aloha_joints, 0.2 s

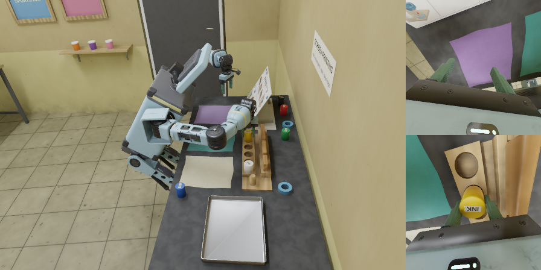R joints 125 25 -84 89 91 -96 -25, 553 -103 76, 0 0 -100, 100 -1 0, 48. L joints 156 63 -99 121 -67 99 28, 414 294 181, 0 0 -100, -50 -87 0, 84. Torso joints 304. Base. Camera 533 -1540 1112, -14 80 -58, 99 11 -9
[2.719, 1.103, -1.734, 2.108, -1.176, 1.733, 0.493, 0.76, 2.184, 0.439, -1.471, 1.561, 1.594, -1.678, -0.437, 0.44, 0.304, 0.000, 0.000, 0.000]

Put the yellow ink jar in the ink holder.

[2.719, 1.104, -1.734, 2.108, -1.176, 1.733, 0.493, 0.76, 2.177, 0.440, -1.473, 1.563, 1.588, -1.673, -0.436, 0.35, 0.304, 0.000, 0.000, 0.000]
